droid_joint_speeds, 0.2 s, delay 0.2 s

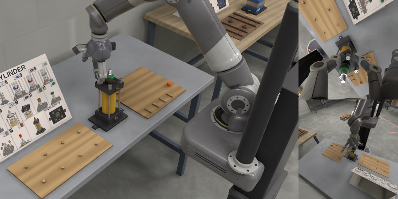R joints -22 33 -21 98 -1 61 10, 621 64 219, 0 0 -100, 86 -51 -1, 19, tips 0 -22 176, 30 124 157, 0 20 178, -30 124 157. Torso joints 830. Base. Camera -253 967 1101, 44 -65 -62, -78 -62 10

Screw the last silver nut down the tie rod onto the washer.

[-0.17, 0.04, -0.24, -0.01, 0.17, 0.02, 0.77, 0.94, 0.000, -0.016, 0.000, 0.000, 0.000, 0.000, 0.000, -0.016, 0.000, 0.000, 0.000, 0.000, 0.000, 0.000, 0.000, 0.00]
